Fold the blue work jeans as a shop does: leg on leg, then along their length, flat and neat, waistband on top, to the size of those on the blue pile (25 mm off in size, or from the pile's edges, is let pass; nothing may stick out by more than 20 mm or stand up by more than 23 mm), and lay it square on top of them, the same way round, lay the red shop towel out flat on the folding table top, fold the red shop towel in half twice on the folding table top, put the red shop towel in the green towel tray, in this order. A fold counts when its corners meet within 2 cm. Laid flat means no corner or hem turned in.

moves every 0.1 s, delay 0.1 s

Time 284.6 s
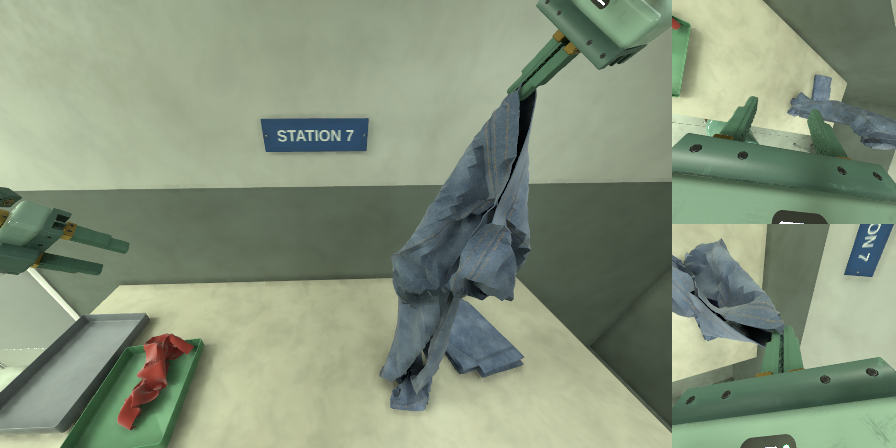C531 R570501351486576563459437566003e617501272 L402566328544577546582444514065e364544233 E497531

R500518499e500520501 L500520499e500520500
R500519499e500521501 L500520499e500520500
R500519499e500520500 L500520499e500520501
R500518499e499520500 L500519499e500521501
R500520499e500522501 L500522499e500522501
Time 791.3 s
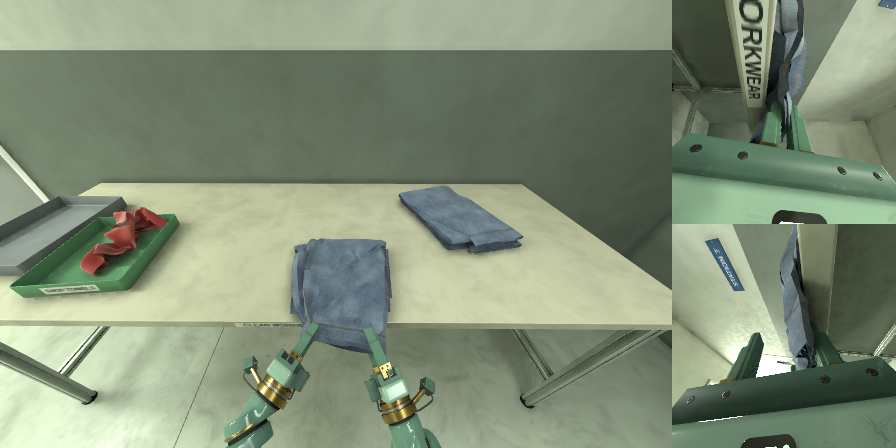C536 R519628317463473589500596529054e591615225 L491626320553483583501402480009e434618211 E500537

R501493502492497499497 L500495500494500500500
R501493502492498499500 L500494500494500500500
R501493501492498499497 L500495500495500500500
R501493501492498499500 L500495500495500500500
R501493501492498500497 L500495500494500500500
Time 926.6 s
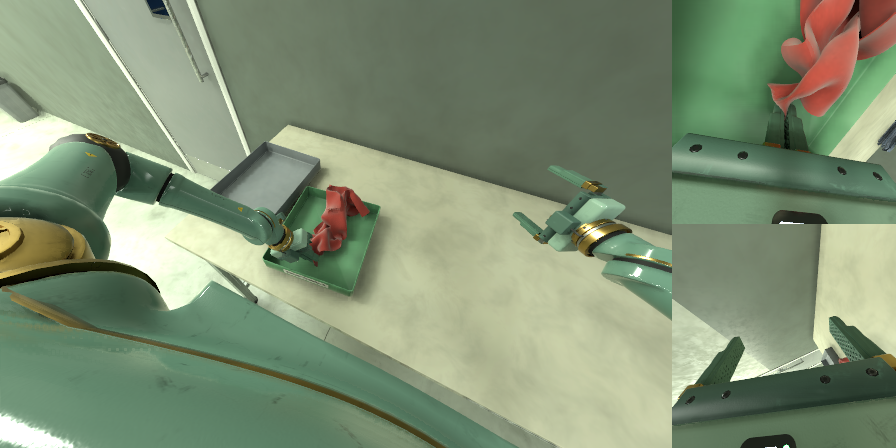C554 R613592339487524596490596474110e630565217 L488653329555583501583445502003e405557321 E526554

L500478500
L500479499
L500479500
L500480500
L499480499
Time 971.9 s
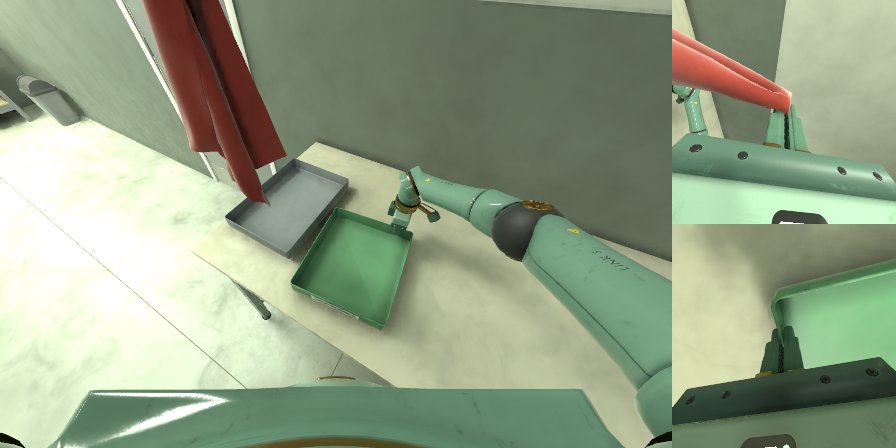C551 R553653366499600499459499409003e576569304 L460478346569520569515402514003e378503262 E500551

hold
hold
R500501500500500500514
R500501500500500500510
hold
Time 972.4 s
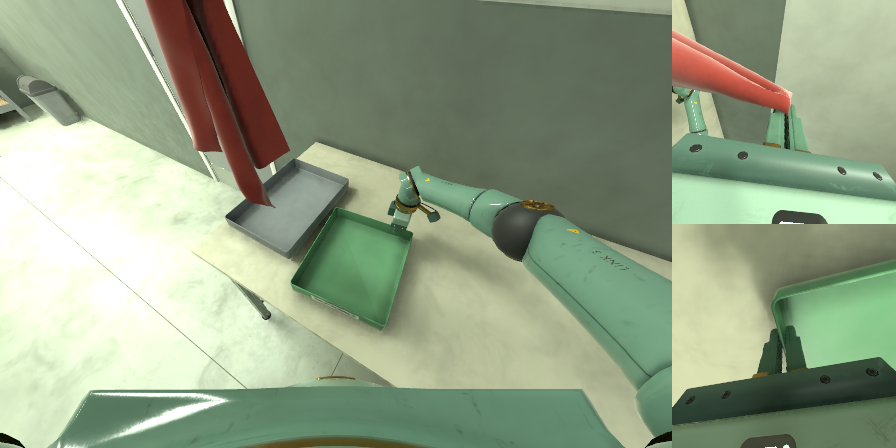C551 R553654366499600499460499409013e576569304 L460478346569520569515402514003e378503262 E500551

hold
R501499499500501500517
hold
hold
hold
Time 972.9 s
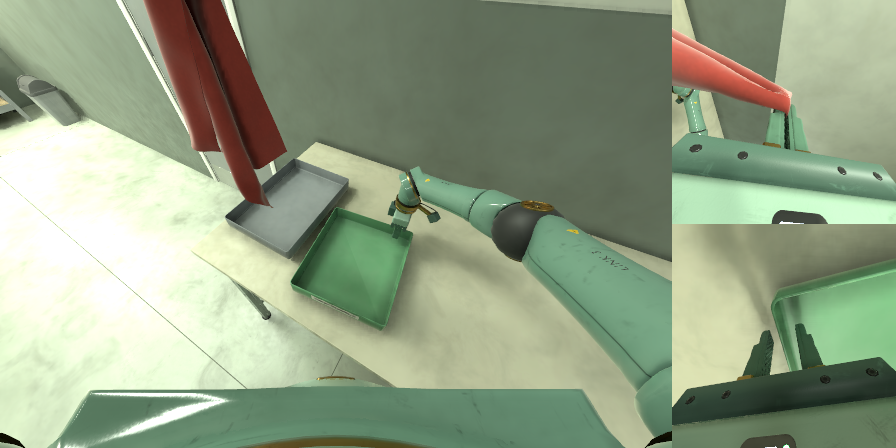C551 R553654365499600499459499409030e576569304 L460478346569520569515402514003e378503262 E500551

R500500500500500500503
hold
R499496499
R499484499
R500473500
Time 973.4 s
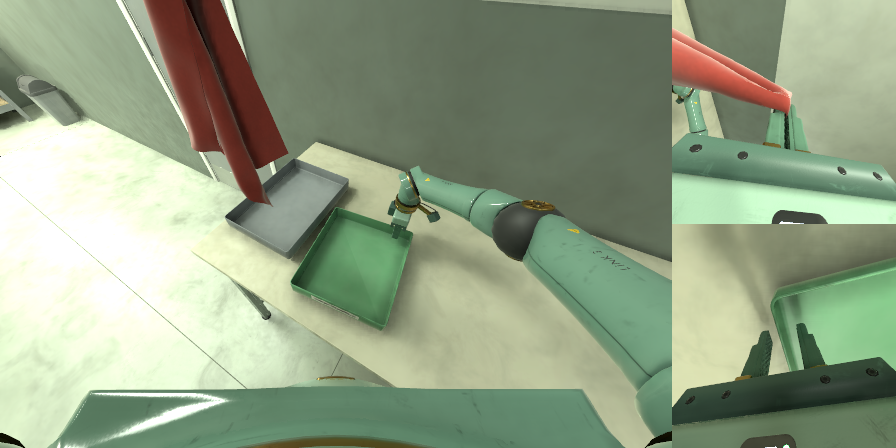C551 R553651365499600499459499409033e578568304 L460478346569520569515402514003e378503262 E500551

R499468499
R499466499500500500504
R500466496
R502467493500500500503
R504468487
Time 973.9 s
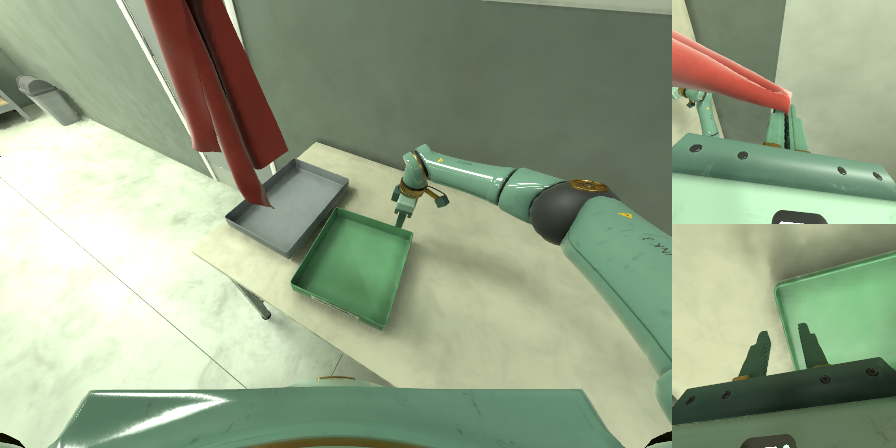C551 R553634364500600500459500409040e589558304 L460478346569520569515402514003e378503262 E500551

R505470482499499500504
R505473479
R506475478500500502500
R506475479502500506500
R507473481504500509504
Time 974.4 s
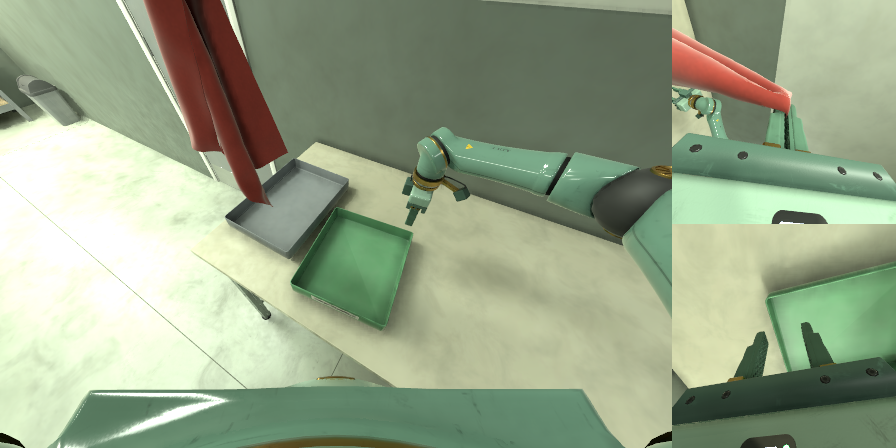C551 R556619354496600502459500409044e605550299 L460478346569520569515402514003e378503262 E500551

R508474480504500510500
R509476478505500511500
R508478477505500511500
R508479477505500511505
R509480477505500510500
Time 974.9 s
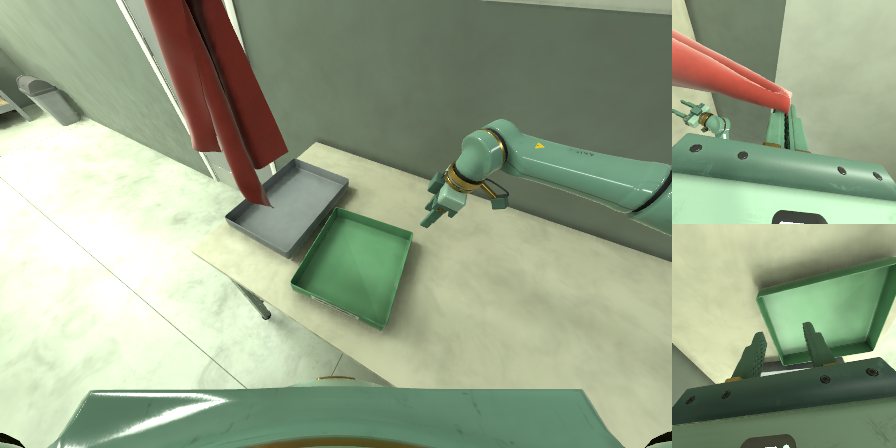C551 R560606343478597512459502409053e622547284 L460478346569520569515402514003e378503262 E500551

R510481475505500510500
R510481474505500511500
R510483476504500510500
R506489485502500506500
R502496495501500502505
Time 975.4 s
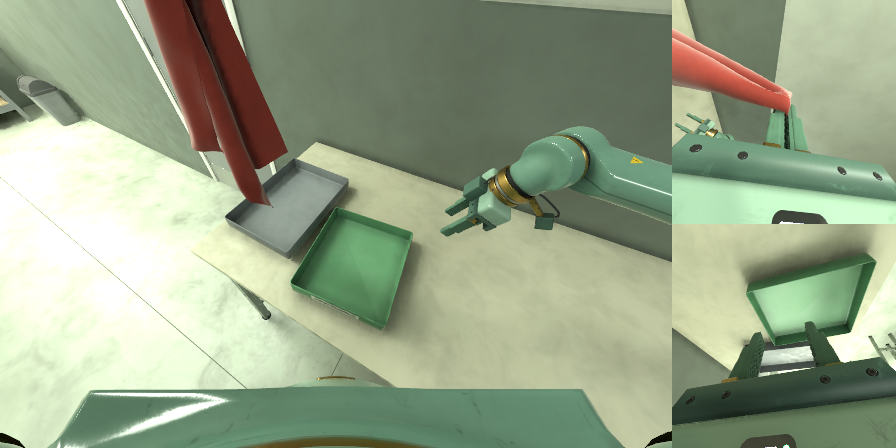C551 R565598331463591519458502409053e634545266 L460478346569520569515402514003e378503262 E500551

hold
R500500501500500500497
R500500500
hold
hold
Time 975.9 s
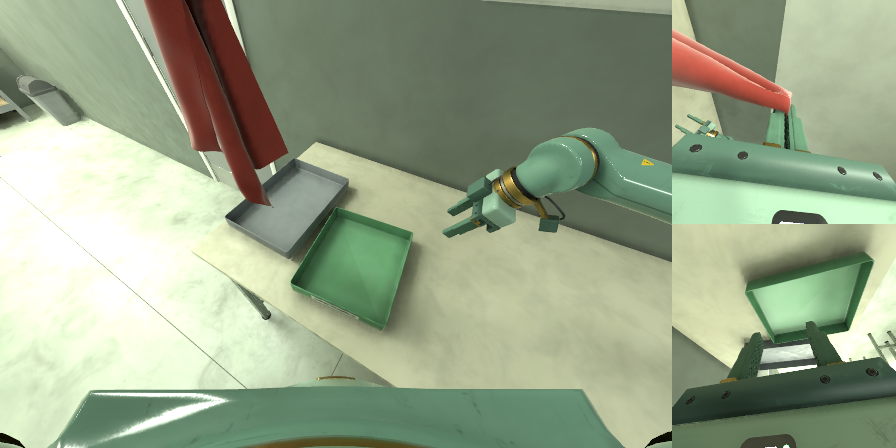C551 R565597331462591520458502409056e634545266 L460478346569520569515402514003e378503262 E500551

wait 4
R500500500
hold
hold
hold
B499498499
B498494494
B495488488
B492482481
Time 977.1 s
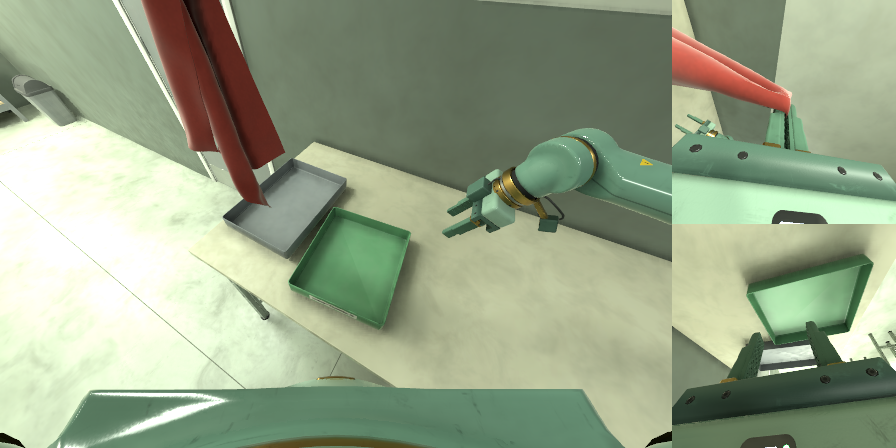C551 R565598331463591520458502409056e635545266 L460478346569520569514402514003e379503262 E500551

B490476476
B488471470
B485467465
B483463462
B482460459
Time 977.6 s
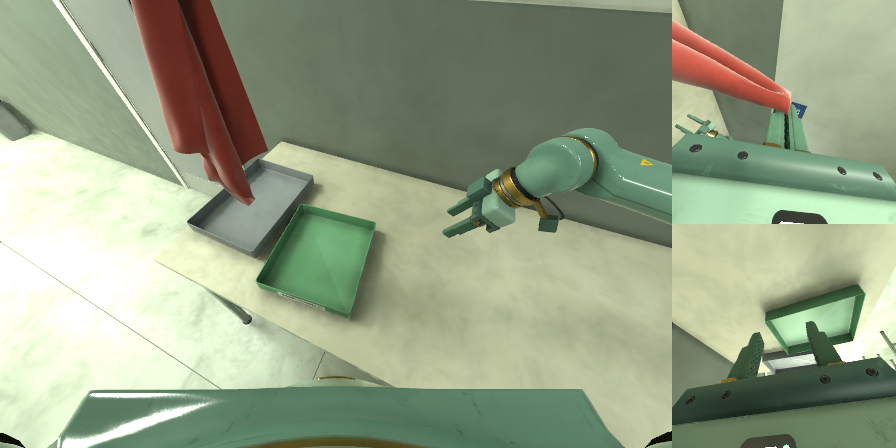C551 R565598331463591520458502409056e634545266 L460478346569520569515402514003e378503262 E500551

B480457455
B480456454
R501500499 B480455454
B480455454
B480457455
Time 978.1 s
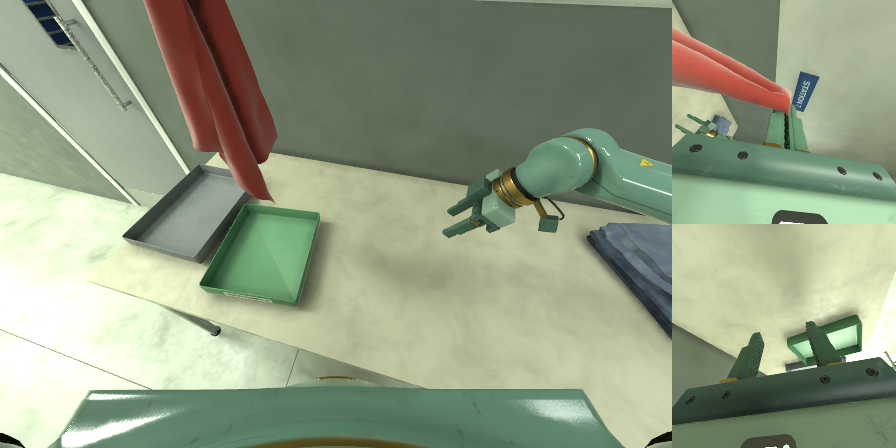C551 R565598331462591520458502409056e634545266 L460478346569520569515402514003e378503262 E500551

B481459457
B482462460
B485466464
B487469469
B489474474
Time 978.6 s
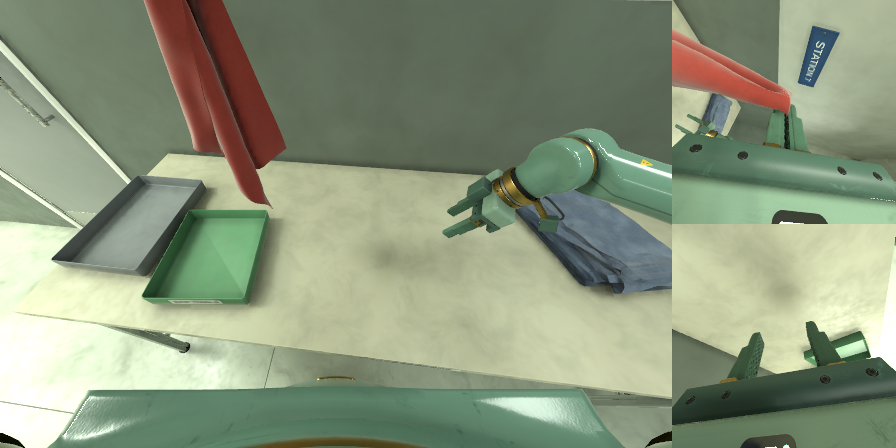C551 R565598331462590520458502409056e634545266 L460478346569520570515402514003e378503262 E500551

B491480479
B494486485
B497492492
hold
hold
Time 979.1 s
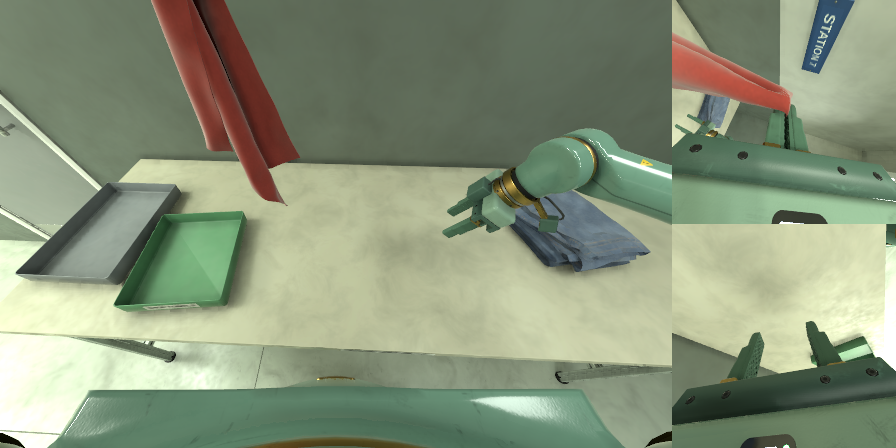C551 R565598331462590520458502409056e634545266 L460478346569520570515402514003e378503262 E500551

hold
hold
hold
hold
hold
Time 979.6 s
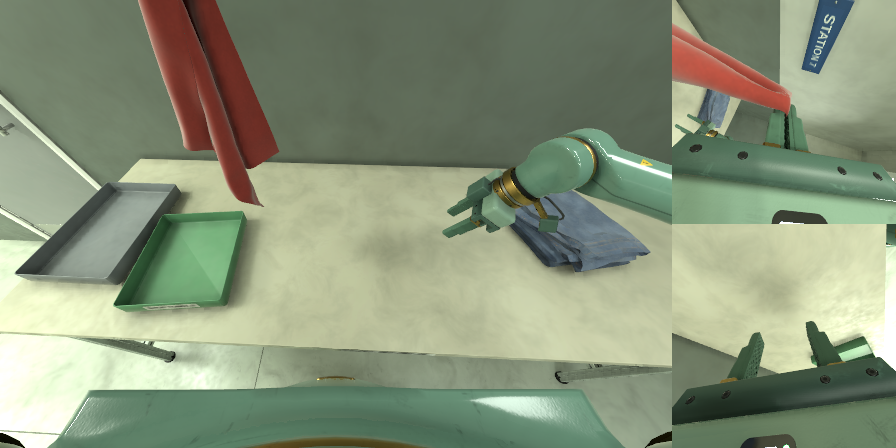C551 R565598331462591520458502409056e634545266 L460478346569520570515402514003e378503262 E500551

hold
hold
hold
hold
hold
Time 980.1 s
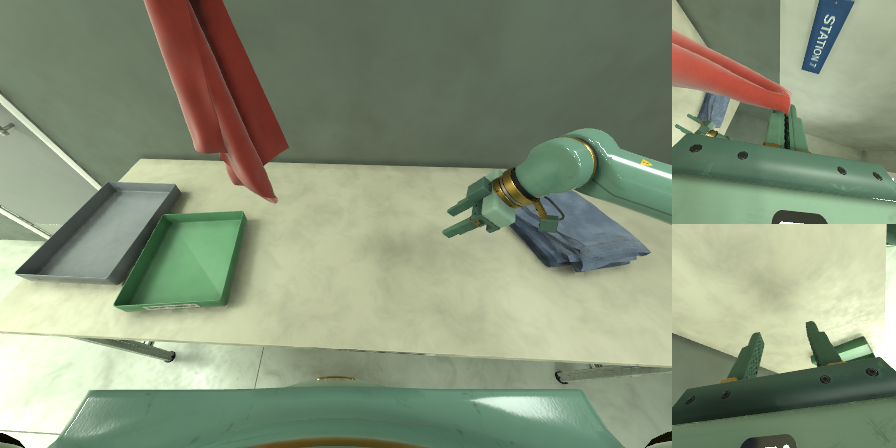C551 R565598331462591520458502409056e634545266 L460478346569520569515402514003e378503262 E500551

hold
hold
hold
hold
hold
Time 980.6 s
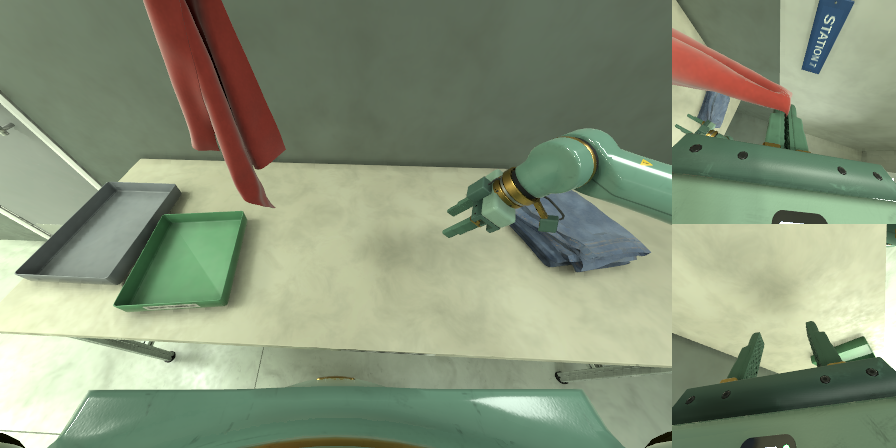C551 R565598331462591520458502409056e634545266 L460478346569520569515402514003e378503262 E500551

hold
R498499500500500501500
R491495500502499506500
R483491501504498511505
R479489502505497514500
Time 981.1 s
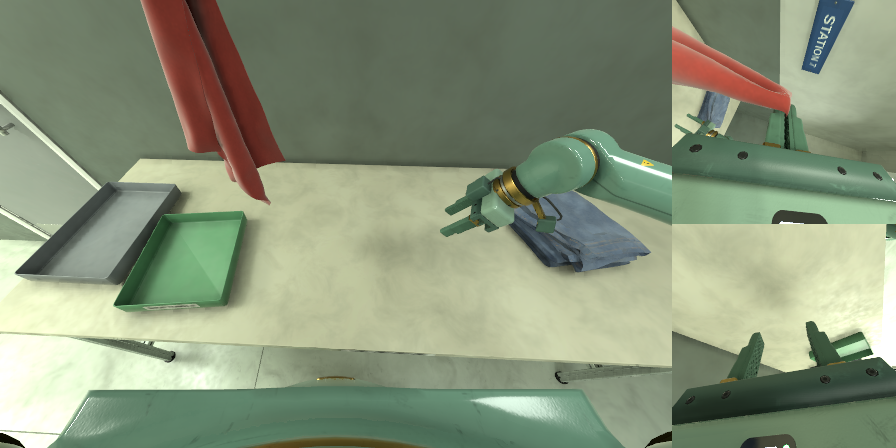C551 R562596331455587521460501409061e634546265 L460478346569520569515402514003e378503262 E500551

R478488502505497515500
R477488502505497515500
R477487503505498515500
R477487502505498515500
R477488500505497515500
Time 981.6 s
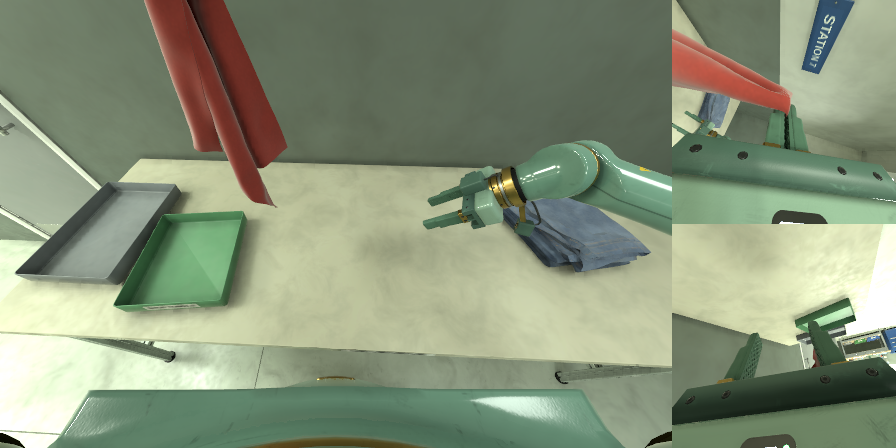C551 R550590333433569526464499407061e634549264 L460478346569520569515402514003e378503262 E500551

R478488500505497515500
R479487500505497515504
R480485501505497515500
R479485502505497515500
R479486503505497515500
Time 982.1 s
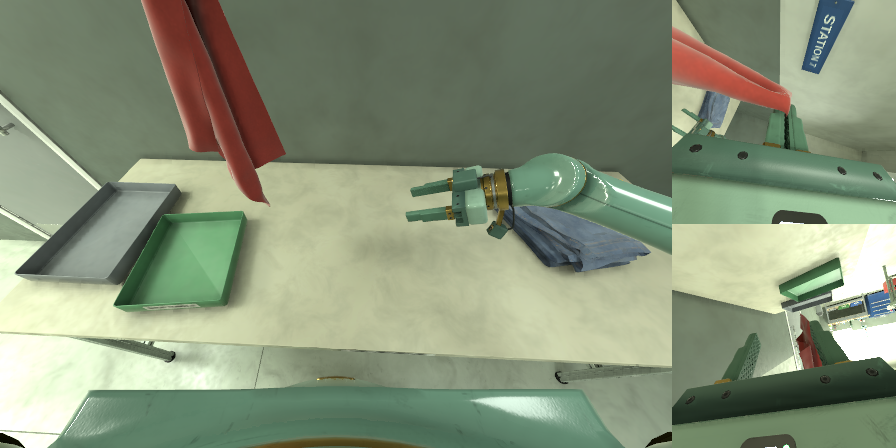C551 R539583333415546526470498405065e633554265 L460478346569520569515402514003e378503262 E500551

R479487502505497515500
R480487501504497515500
R480486501504497515500
R479486502505498515500
R479487502505498515505
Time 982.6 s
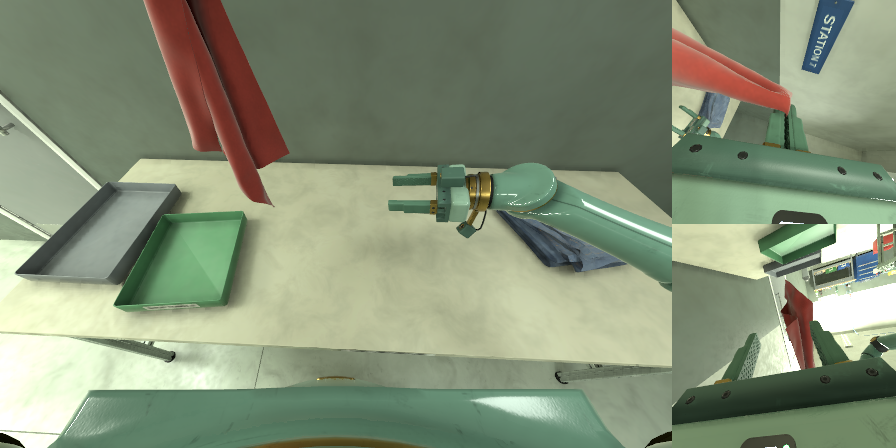C551 R528576334405520524475499403065e628565267 L460478346569520569515402514003e378503262 E500551

R480488502505497515500
R481488501505497514500
R488492500503499509497
hold
hold
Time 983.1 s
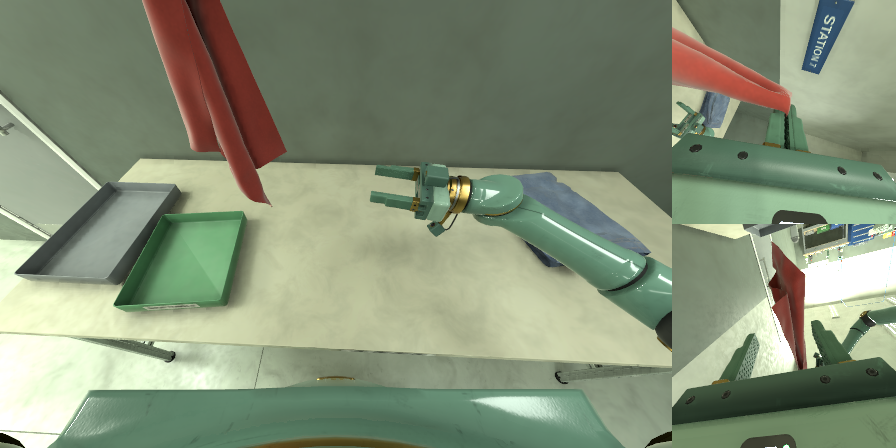C551 R521571335402500522478500402067e621576269 L460478346569520569515402514003e378503262 E500551

hold
hold
hold
hold
hold
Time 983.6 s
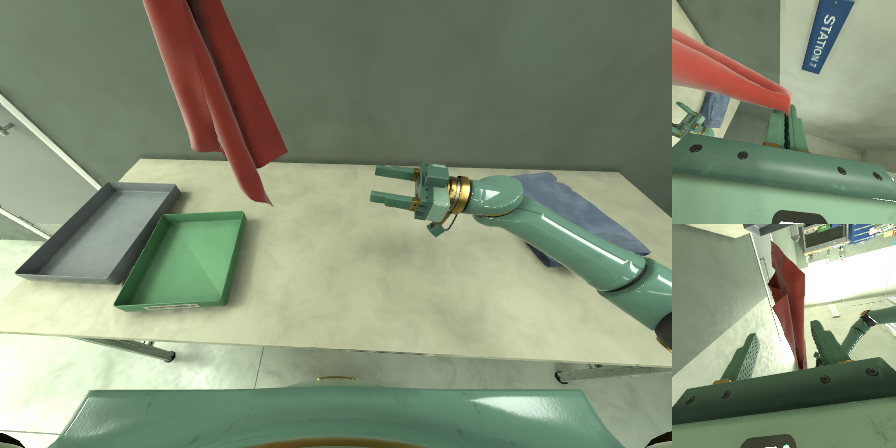C551 R521571335402500522478500402067e621576269 L460478346569520569515402514003e378503262 E500551

E505490
E515466
E527439
E533424
E529432
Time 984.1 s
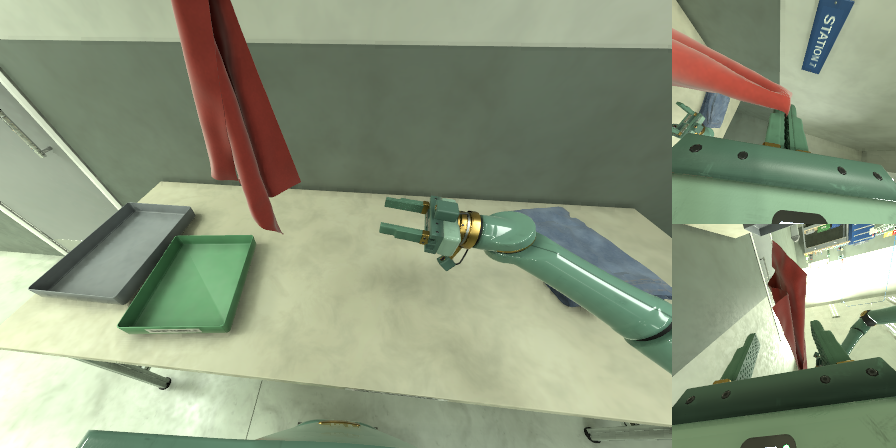C539 R529575330405500530470500405067e624579256 L470482347575520563516402513003e381507270 E505540

hold
hold
hold
hold
hold
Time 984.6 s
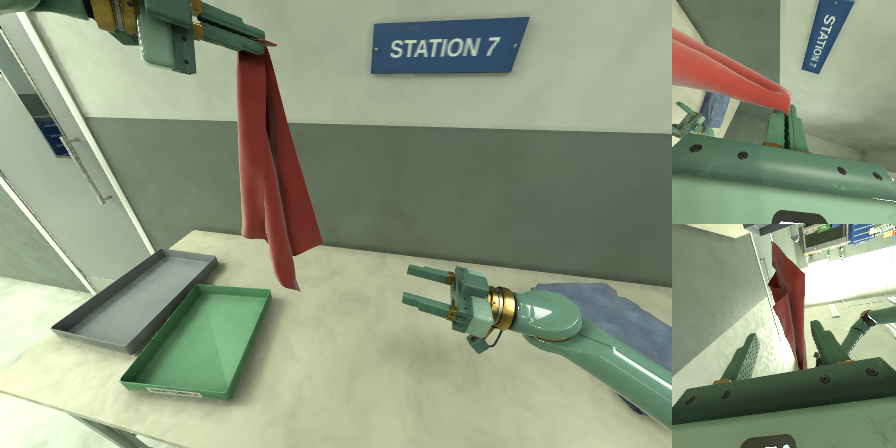C531 R535578327407500536464500407067e626582247 L477485347578520559517402512003e384510276 E509532

hold
hold
hold
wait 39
R495496511500496500497
R491493522500493500494
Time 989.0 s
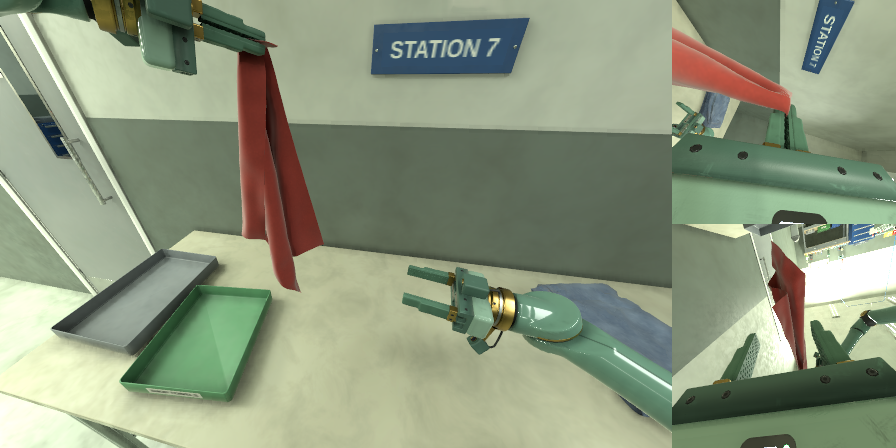C531 R535578328406500535465500406067e624583250 L477485347578520559517402512003e384510276 E509532

R487493526500492500500
R486494524500492500492
R486495521500492500500
R487495520500492500500
R486495518500492500497
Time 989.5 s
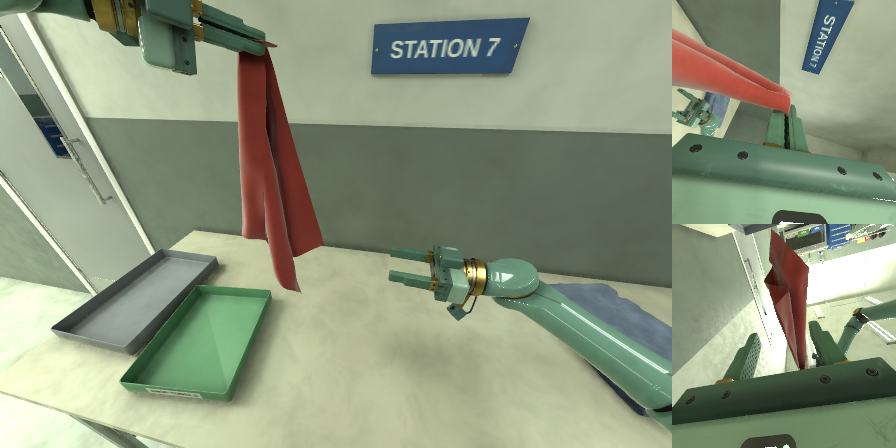C531 R528575340402500520480500402059e613582267 L477485347578520559517402512003e384510276 E509532

R485495517500492500494
R484495515500492499500
R484495513500492499500
R483497511500492500500
R483497510500492500495
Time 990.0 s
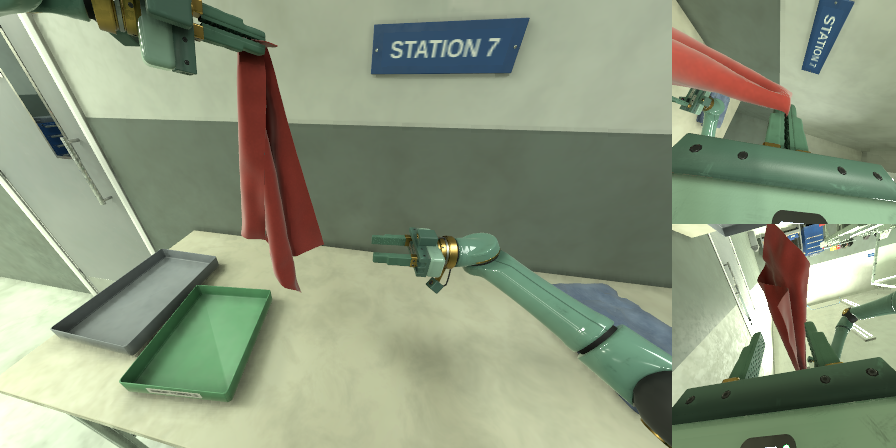C531 R520573349400500504496500400053e601577281 L477485347578520559517402512003e384510276 E509532

R482497509500492500500
R482497508500493500500
R482498505500493499500
R482498503500492499497
R480499502500493500507
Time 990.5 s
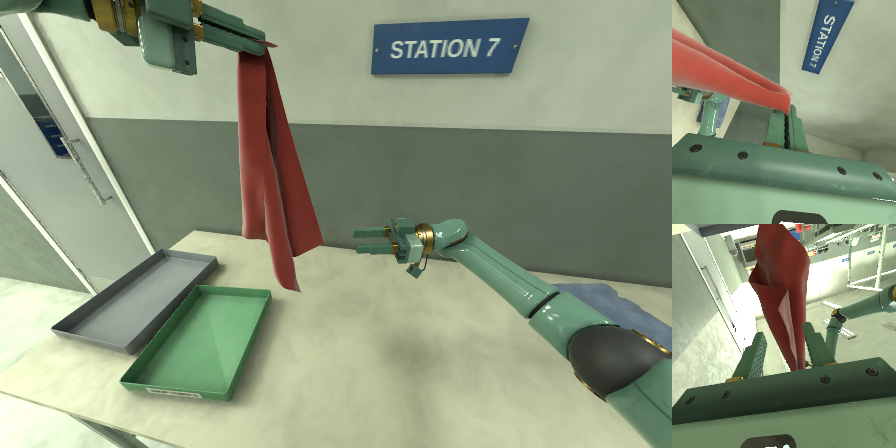C531 R511572353401500490510500401045e586570291 L477485347578520559517402512003e384510276 E509532

R479501500500496500500
R478501498
R478500496
R479499496
R478500497
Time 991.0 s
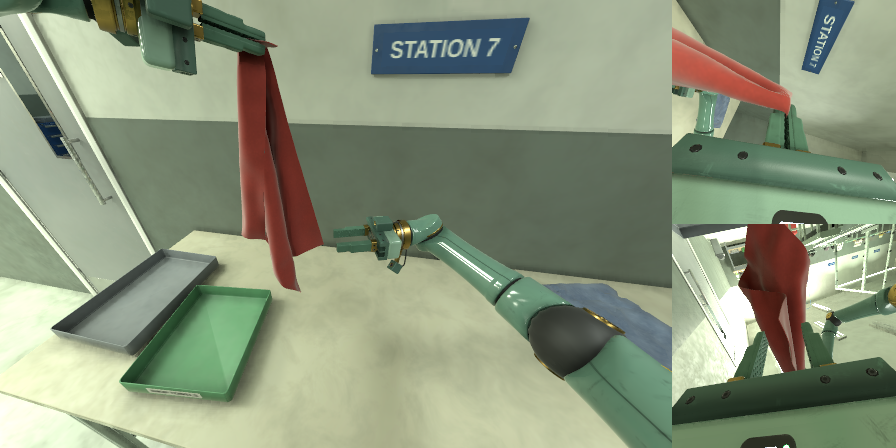C531 R499572352401500484516500401045e578570293 L477485347578520559517402512003e384510276 E509532

R478500498
R480500497
R488499497
R496499499
hold
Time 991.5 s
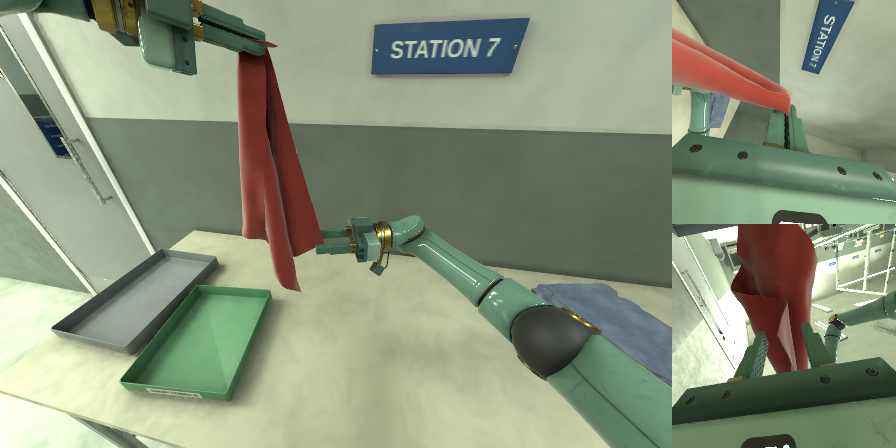C531 R490572351401500484516500401045e574571294 L477485347578520559517402512003e384510276 E509532

hold
R500500499
R500500499500500500483
hold
hold
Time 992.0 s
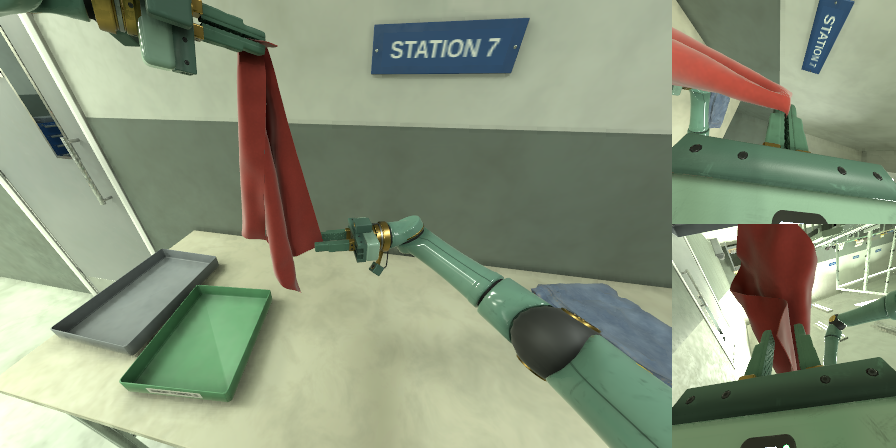C531 R490572351401500484516500401028e574571294 L477485347578520559517402512003e384510276 E509532

hold
R500499499500500500484
hold
hold
R500500500501500500489
hold
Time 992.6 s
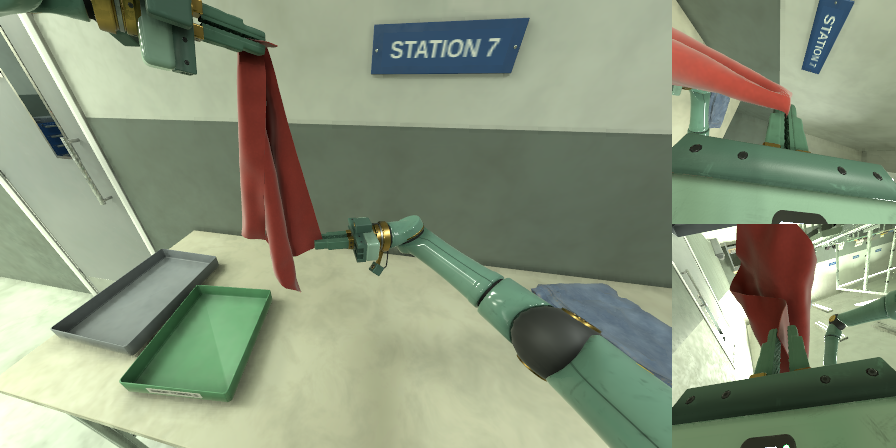C531 R490572351401500484516500401002e574571294 L477485347578520559517402512003e384510276 E509532

hold
R500499499
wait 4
R501500499
R503499499500500499500 L500500500
R506498499500500498500 L499501500500501501500
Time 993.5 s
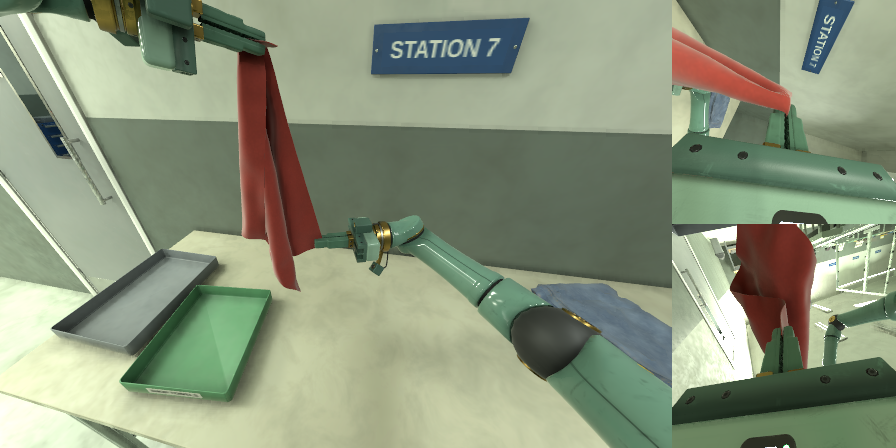C531 R491572351401501484516500401002e574571293 L477485347578520559517402512003e384510276 E509532

R508497499500501498500 L499501501500502501500
R511497499501502497500 L499502502499502502500
R513496499501502496500 L500502503499502502500
R517495500501502495500 L500502503499503503500
R520494500501502494500 L499503504499503503500
